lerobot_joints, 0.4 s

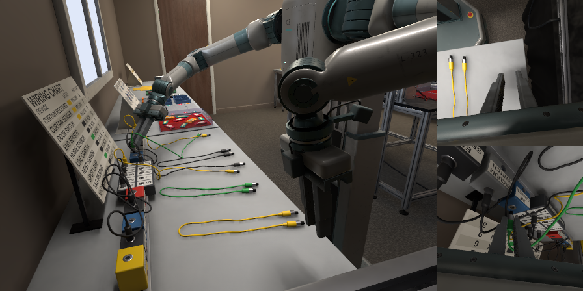R joints 67 48 -89 102 56 -30 20, 704 -149 111, 52 53 -67, -71 70 0, 13. L joints 100 87 -119 122 86 -81 36, 360 497 128, -17 0 -99, 0 100 0, 24. Torso joints 798. Base. Camera 624 841 447, -22 -90 -36, -96 26 -6
{"right_j1.pos": 66.7, "right_j2.pos": 48.1, "right_j3.pos": -89.4, "right_j4.pos": 101.5, "right_j5.pos": 55.6, "right_j6.pos": -30.0, "right_j7.pos": 20.3, "right_grip.pos": 10, "left_j1.pos": 99.5, "left_j2.pos": 86.7, "left_j3.pos": -119.1, "left_j4.pos": 122.4, "left_j5.pos": 85.7, "left_j6.pos": -80.9, "left_j7.pos": 35.8, "left_grip.pos": 19, "t1.pos": 798.5, "forward.pos": 0.0, "left.pos": 0.0, "turn_left.pos": 0.0}

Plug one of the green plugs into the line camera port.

{"right_j1.pos": 65.9, "right_j2.pos": 48.1, "right_j3.pos": -88.9, "right_j4.pos": 101.5, "right_j5.pos": 54.4, "right_j6.pos": -29.7, "right_j7.pos": 21.0, "right_grip.pos": 0, "left_j1.pos": 99.5, "left_j2.pos": 86.6, "left_j3.pos": -119.1, "left_j4.pos": 122.3, "left_j5.pos": 85.7, "left_j6.pos": -80.9, "left_j7.pos": 35.8, "left_grip.pos": 19, "t1.pos": 798.6, "forward.pos": -0.2, "left.pos": -0.2, "turn_left.pos": 0.0}
